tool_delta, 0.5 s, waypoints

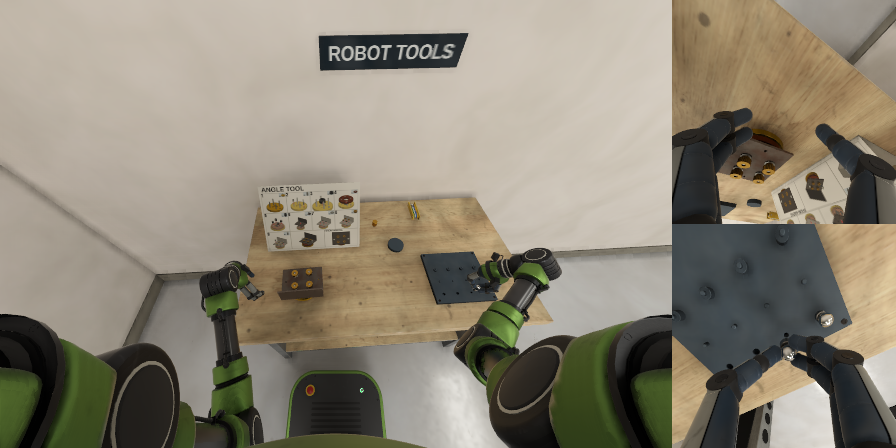R 536 814 341, 0 100 0, 93 0 -38, 7, tips 0 -10 145, 12 13 146, -12 14 146. L -302 791 339, 22 97 13, -50 0 86, 69, tips 0 44 145, 12 -42 146, -12 -42 147. Base. Head 0 52. Camera 887, 0 78 62, 100 0 0

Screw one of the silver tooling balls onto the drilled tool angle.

R469325467499501508493t500512495i500489496m500487494 L500500500500500500500t500499500i500500500m500500500 B500500500 E500500
